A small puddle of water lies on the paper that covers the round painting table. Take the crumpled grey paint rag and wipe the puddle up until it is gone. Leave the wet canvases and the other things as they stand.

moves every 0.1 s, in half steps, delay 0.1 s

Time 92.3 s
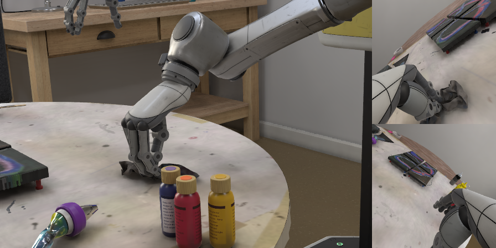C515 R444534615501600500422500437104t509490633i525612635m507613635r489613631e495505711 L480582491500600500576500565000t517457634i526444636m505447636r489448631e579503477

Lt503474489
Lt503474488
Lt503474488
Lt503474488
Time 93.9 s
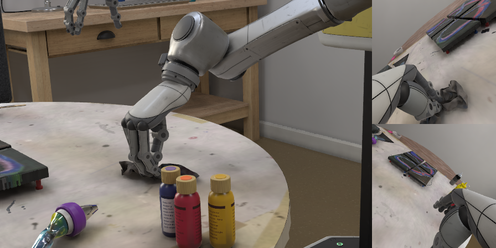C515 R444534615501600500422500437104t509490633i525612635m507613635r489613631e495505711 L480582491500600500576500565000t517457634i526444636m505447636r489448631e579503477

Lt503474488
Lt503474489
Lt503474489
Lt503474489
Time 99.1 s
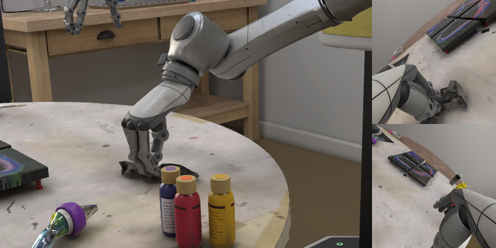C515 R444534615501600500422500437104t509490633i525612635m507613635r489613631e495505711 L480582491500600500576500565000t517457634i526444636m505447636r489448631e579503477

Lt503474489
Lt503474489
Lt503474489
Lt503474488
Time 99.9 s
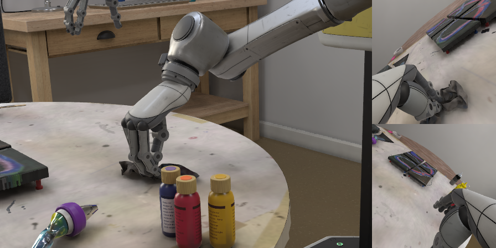C515 R444534615501600500422500437104t509490633i525612635m507613635r489613631e495505711 L480582491500600500576500565000t517457634i526444636m505447636r489448631e579503477

Lt503474489
Lt503474488
Lt503474488
Lt503474488
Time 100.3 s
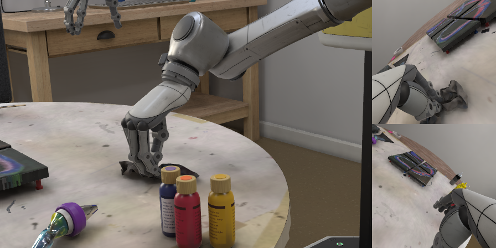C515 R444534615501600500422500437104t509490633i525612635m507613635r489613631e495505711 L480582491500600500576500565000t517457634i526444636m505447636r489448631e579503477

Lt503474489
Lt503474489
Lt503474489
Lt503474488
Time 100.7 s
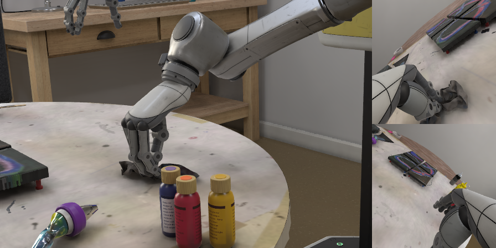C515 R444534615501600500422500437104t509490633i525612635m507613635r489613631e495505711 L480582491500600500576500565000t517457634i526444636m505447636r489448631e579503477

Lt503474488
Lt503474488
Lt503474489
Lt503474489
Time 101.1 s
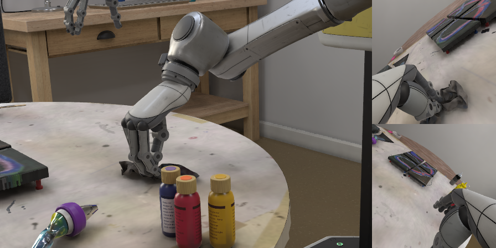C515 R444534615501600500422500437104t509490633i525612635m507613635r489613631e495505711 L480582491500600500576500565000t517457634i526444636m505447636r489448631e579503477

Lt503474489
Lt503474488
Lt503474488
Lt503474488
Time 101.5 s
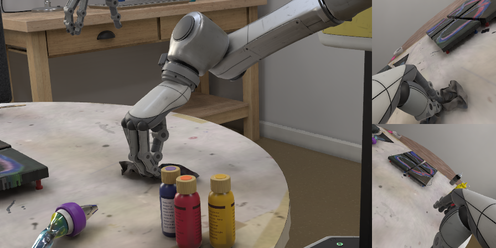C515 R444534615501600500422500437104t509490633i525612635m507613635r489613631e495505711 L480582491500600500576500565000t517457634i526444636m505447636r489448631e579503477

Lt503474489
Lt503474489
Lt503474489
Lt503474488
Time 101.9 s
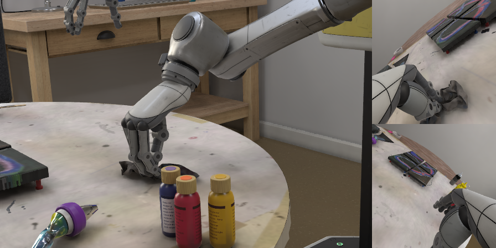C515 R444534615501600500422500437104t509490633i525612635m507613635r489613631e495505711 L480582491500600500576500565000t517457634i526444636m505447636r489448631e579503477

Lt503474488
Lt503474488
Lt503474489
Lt503474489
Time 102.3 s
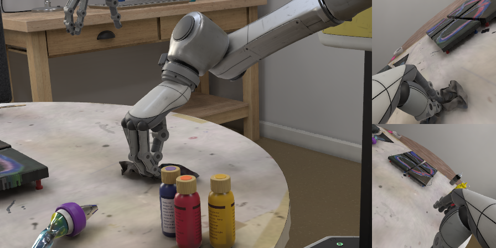C515 R444534615501600500422500437104t509490633i525612635m507613635r489613631e495505711 L480582491500600500576500565000t517457634i526444636m505447636r489448631e579503477

Lt503474489
Lt503474488
Lt503474488
Lt503474488
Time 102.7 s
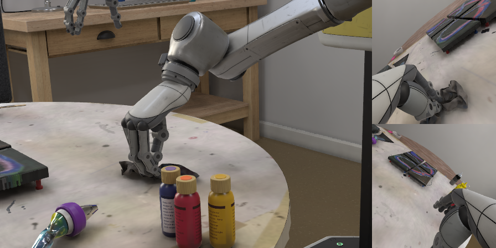C515 R444534615501600500422500437104t509490633i525612635m507613635r489613631e495505711 L480582491500600500576500565000t517457634i526444636m505447636r489448631e579503477

Lt503474489
Lt503474489
Lt503474489
Lt503474488
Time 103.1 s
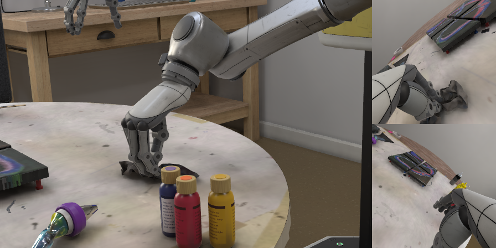C515 R444534615501600500422500437104t509490633i525612635m507613635r489613631e495505711 L480582491500600500576500565000t517457634i526444636m505447636r489448631e579503477

Lt503474488
Lt503474488
Lt503474489
Lt503474489
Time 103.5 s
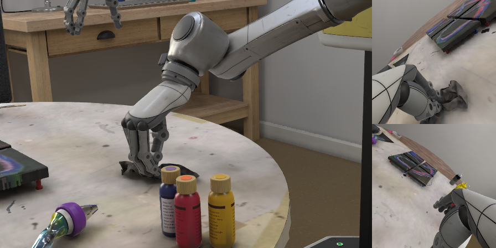C515 R444534615501600500422500437104t509490633i525612635m507613635r489613631e495505711 L480582491500600500576500565000t517457634i526444636m505447636r489448631e579503477

Lt503474489
Lt503474488
Lt503474488
Lt503474488
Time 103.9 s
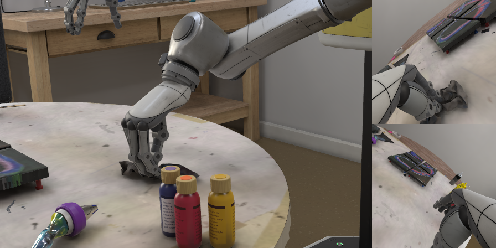C515 R444534615501600500422500437104t509490633i525612635m507613635r489613631e495505711 L480582491500600500576500565000t517457634i526444636m505447636r489448631e579503477

Lt503474489
Lt503474489
Lt503474489
Lt503474488
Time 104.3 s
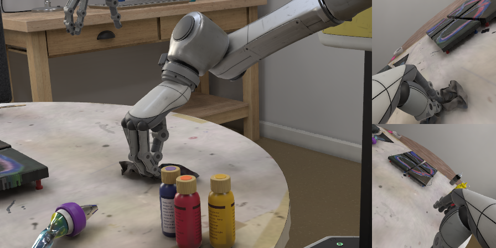C515 R444534615501600500422500437104t509490633i525612635m507613635r489613631e495505711 L480582491500600500576500565000t517457634i526444636m505447636r489448631e579503477

Lt503474488
Lt503474488
Lt503474489
Lt503474489
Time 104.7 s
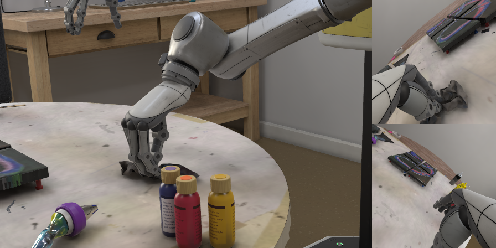C515 R444534615501600500422500437104t509490633i525612635m507613635r489613631e495505711 L480582491500600500576500565000t517457634i526444636m505447636r489448631e579503477

Lt503474489
Lt503474488
Lt503474488
Lt503474488
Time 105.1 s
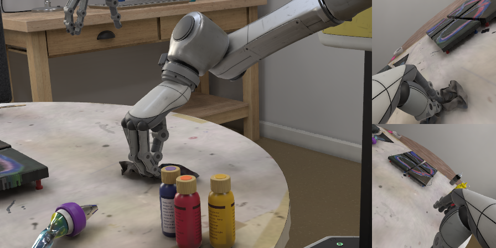C515 R444534615501600500422500437104t509490633i525612635m507613635r489613631e495505711 L480582491500600500576500565000t517457634i526444636m505447636r489448631e579503477

Lt503474489
Lt503474489
Lt503474489
Lt503474488
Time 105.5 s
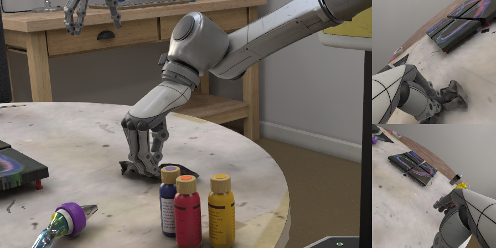C515 R444534615501600500422500437104t509490633i525612635m507613635r489613631e495505711 L480582491500600500576500565000t517457634i526444636m505447636r489448631e579503477

Lt503474488
Lt503474488
Lt503474489
Lt503474489
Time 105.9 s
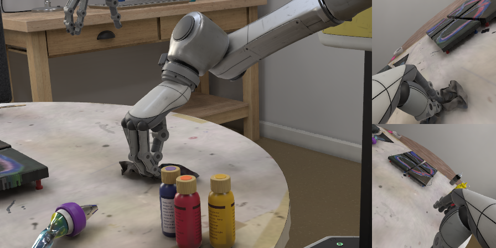C515 R444534615501600500422500437104t509490633i525612635m507613635r489613631e495505711 L480582491500600500576500565000t517457634i526444636m505447636r489448631e579503477

Lt503474489
Lt503474488
Lt503474488
Lt503474488
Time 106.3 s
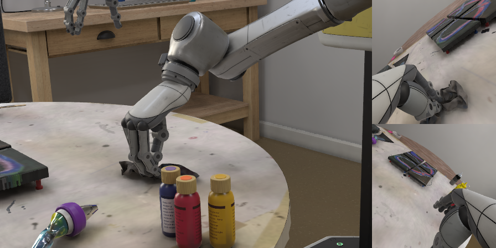C515 R444534615501600500422500437104t509490633i525612635m507613635r489613631e495505711 L480582491500600500576500565000t517457634i526444636m505447636r489448631e579503477

Lt503474489
Lt503474489
Lt503474489
Lt503474488
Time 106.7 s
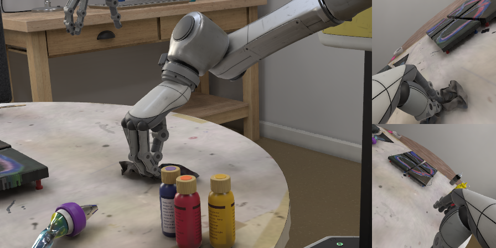C515 R444534615501600500422500437104t509490633i525612635m507613635r489613631e495505711 L480582491500600500576500565000t517457634i526444636m505447636r489448631e579503477

Lt503474488
Lt503474488
Lt503474489
Lt503474489
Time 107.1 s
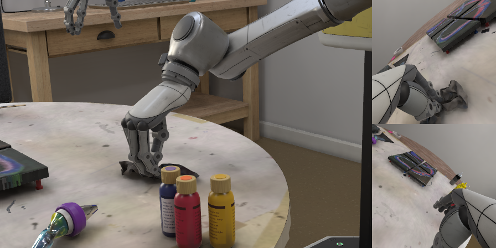C515 R444534615501600500422500437104t509490633i525612635m507613635r489613631e495505711 L480582491500600500576500565000t517457634i526444636m505447636r489448631e579503477

Lt503474489
Lt503474488
Lt503474488
Lt503474488
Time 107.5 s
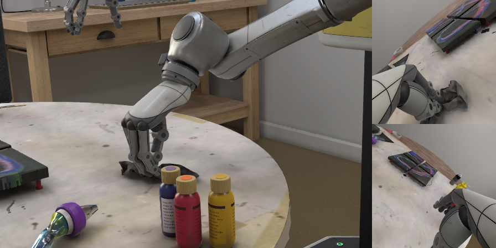C515 R444534615501600500422500437104t509490633i525612635m507613635r489613631e495505711 L480582491500600500576500565000t517457634i526444636m505447636r489448631e579503477

Lt503474489
Lt503474489
Lt503474489
Lt503474488
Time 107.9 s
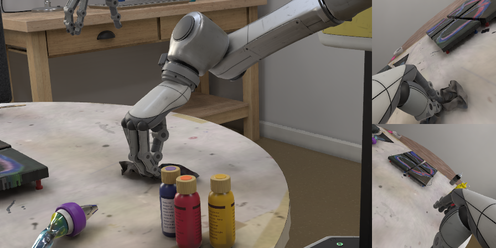C515 R444534615501600500422500437104t509490633i525612635m507613635r489613631e495505711 L480582491500600500576500565000t517457634i526444636m505447636r489448631e579503477

Lt503474488
Lt503474488
Lt503474489
Lt503474489
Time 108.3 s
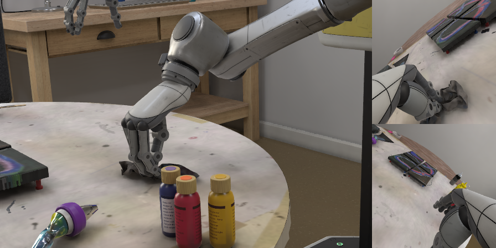C515 R444534615501600500422500437104t509490633i525612635m507613635r489613631e495505711 L480582491500600500576500565000t517457634i526444636m505447636r489448631e579503477

Lt503474489
Lt503474488
Lt503474488
Lt503474488
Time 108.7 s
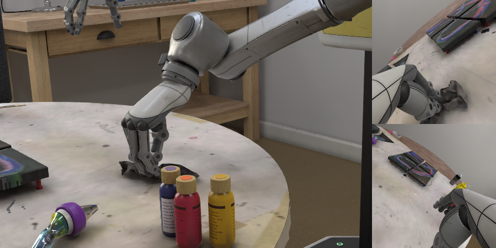C515 R444534615501600500422500437104t509490633i525612635m507613635r489613631e495505711 L480582491500600500576500565000t517457634i526444636m505447636r489448631e579503477

Lt503474489
Lt503474489
Lt503474489
Lt503474488
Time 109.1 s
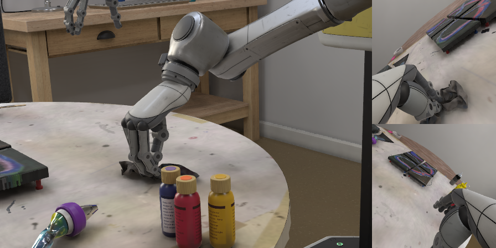C515 R444534615501600500422500437104t509490633i525612635m507613635r489613631e495505711 L480582491500600500576500565000t517457634i526444636m505447636r489448631e579503477

Lt503474488
Lt503474488
Lt503474489
Lt503474489
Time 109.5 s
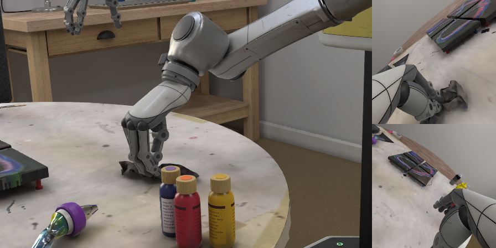C515 R444534615501600500422500437104t509490633i525612635m507613635r489613631e495505711 L480582491500600500576500565000t517457634i526444636m505447636r489448631e579503477

Lt503474489
Lt503474488
Lt503474488
Lt503474488
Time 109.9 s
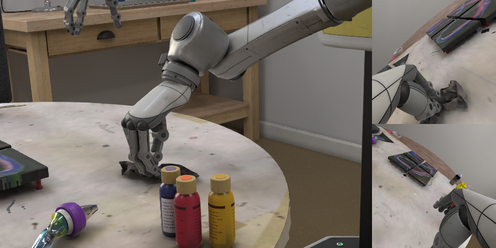C515 R444534615501600500422500437104t509490633i525612635m507613635r489613631e495505711 L480582491500600500576500565000t517457634i526444636m505447636r489448631e579503477

Lt503474489
Lt503474489
Lt503474489
Lt503474488
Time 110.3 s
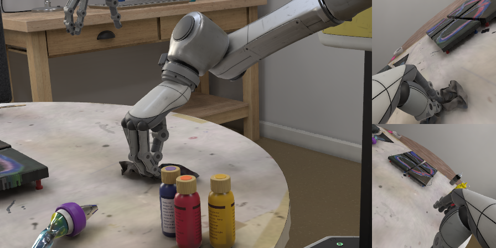C515 R444534615501600500422500437104t509490633i525612635m507613635r489613631e495505711 L480582491500600500576500565000t517457634i526444636m505447636r489448631e579503477

Lt503474488
Lt503474488
Lt503474489
Lt503474489
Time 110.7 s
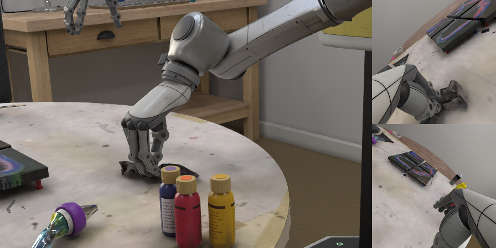C515 R444534615501600500422500437104t509490633i525612635m507613635r489613631e495505711 L480582491500600500576500565000t517457634i526444636m505447636r489448631e579503477

Lt503474489
Lt503474488
Lt503474488
Lt503474488
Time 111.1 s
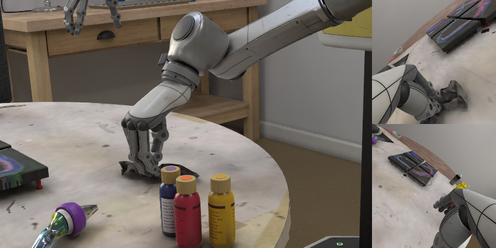C515 R444534615501600500422500437104t509490633i525612635m507613635r489613631e495505711 L480582491500600500576500565000t517457634i526444636m505447636r489448631e579503477

Lt503474489
Lt503474489
Lt503474489
Lt503474488
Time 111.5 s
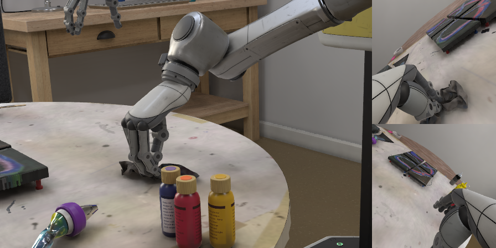C515 R444534615501600500422500437104t509490633i525612635m507613635r489613631e495505711 L480582491500600500576500565000t517457634i526444636m505447636r489448631e579503477

Lt503474488
Lt503474488
Lt503474489
Lt503474489
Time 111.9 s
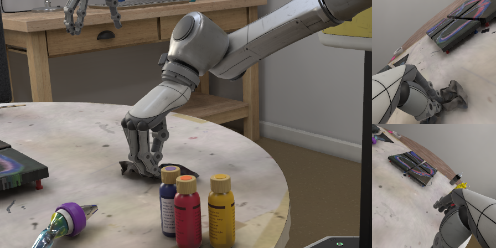C515 R444534615501600500422500437104t509490633i525612635m507613635r489613631e495505711 L480582491500600500576500565000t517457634i526444636m505447636r489448631e579503477

Lt503474489
Lt503474488
Lt503474488
Lt503474488
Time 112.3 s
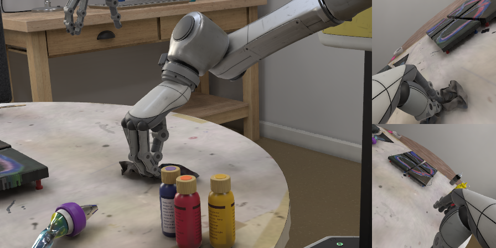C515 R444534615501600500422500437104t509490633i525612635m507613635r489613631e495505711 L480582491500600500576500565000t517457634i526444636m505447636r489448631e579503477

Lt503474489
Lt503474489
Lt503474489
Lt503474488
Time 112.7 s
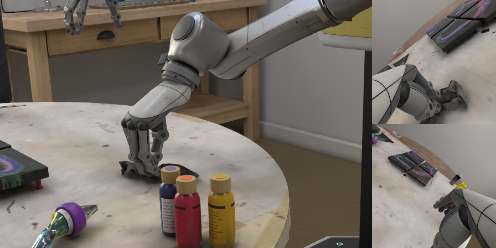C515 R444534615501600500422500437104t509490633i525612635m507613635r489613631e495505711 L480582491500600500576500565000t517457634i526444636m505447636r489448631e579503477

Lt503474488
Lt503474488
Lt503474489
Lt503474489
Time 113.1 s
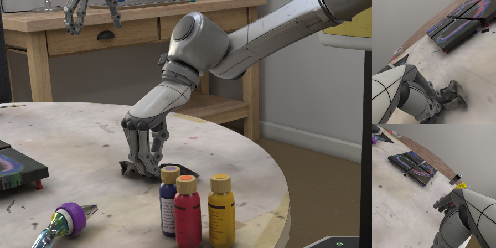C515 R444534615501600500422500437104t509490633i525612635m507613635r489613631e495505711 L480582491500600500576500565000t517457634i526444636m505447636r489448631e579503477

Lt503474489
Lt503474488
Lt503474488
Lt503474488
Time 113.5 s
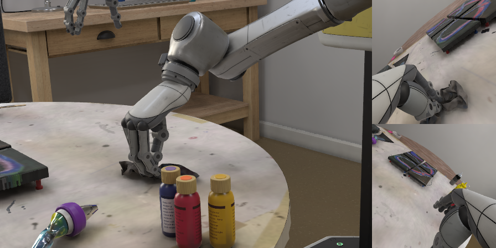C515 R444534615501600500422500437104t509490633i525612635m507613635r489613631e495505711 L480582491500600500576500565000t517457634i526444636m505447636r489448631e579503477

Lt503474489
Lt503474489
Lt503474489
Lt503474488
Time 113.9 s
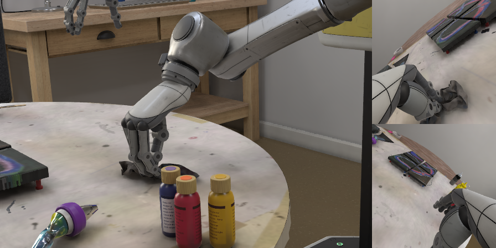C515 R444534615501600500422500437104t509490633i525612635m507613635r489613631e495505711 L480582491500600500576500565000t517457634i526444636m505447636r489448631e579503477

Lt503474488
Lt503474488
Lt503474489
Lt503474489
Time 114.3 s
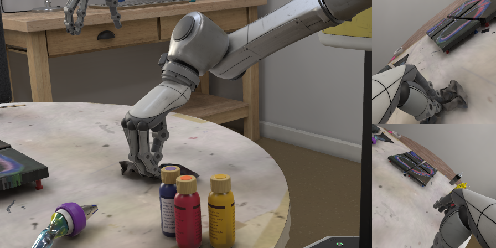C515 R444534615501600500422500437104t509490633i525612635m507613635r489613631e495505711 L480582491500600500576500565000t517457634i526444636m505447636r489448631e579503477

Lt503474489
Lt503474488
Lt503474488
Lt503474488
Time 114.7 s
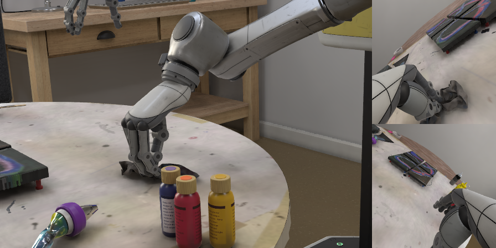C515 R444534615501600500422500437104t509490633i525612635m507613635r489613631e495505711 L480582491500600500576500565000t517457634i526444636m505447636r489448631e579503477

Lt503474489
Lt503474489
Lt503474489
Lt503474488
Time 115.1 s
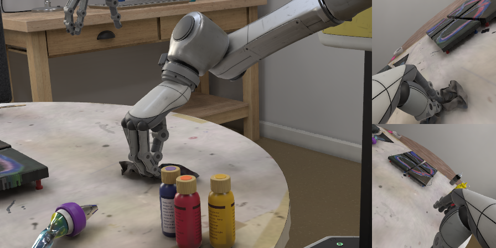C515 R444534615501600500422500437104t509490633i525612635m507613635r489613631e495505711 L480582491500600500576500565000t517457634i526444636m505447636r489448631e579503477

Lt503474488
Lt503474488
Lt503474489
Lt503474489
